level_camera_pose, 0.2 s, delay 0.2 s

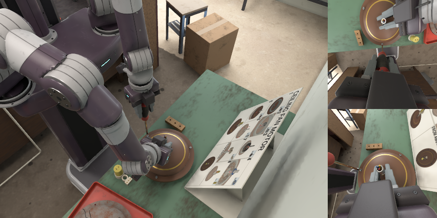R 4 762 419, 34 71 62, 87 1 -49, 18. L -65 656 488, 0 100 0, -82 0 -57, 33. Base. Camera 865, 0 80 60, 100 0 0
R501691355534571562587501451018 L484664372500600500418500443033 B500500500

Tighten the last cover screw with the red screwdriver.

R501691355534571562587501451045 L484661373500600500418500443023
